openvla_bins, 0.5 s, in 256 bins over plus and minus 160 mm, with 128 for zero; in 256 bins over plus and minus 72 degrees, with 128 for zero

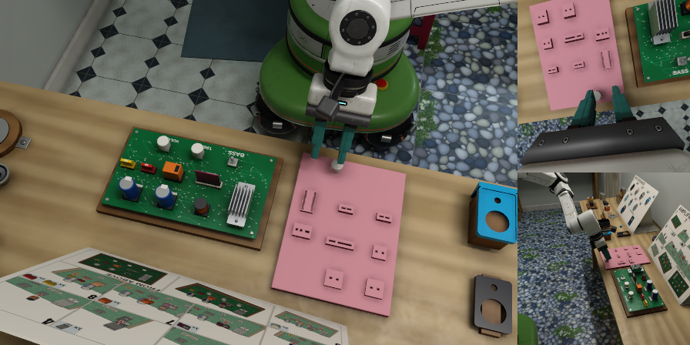R 114 -35 757, -8 75 66, -97 -21 12, 32. Camera 1499, -1 -46 -89

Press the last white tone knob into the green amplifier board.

139 131 131 129 128 128 86
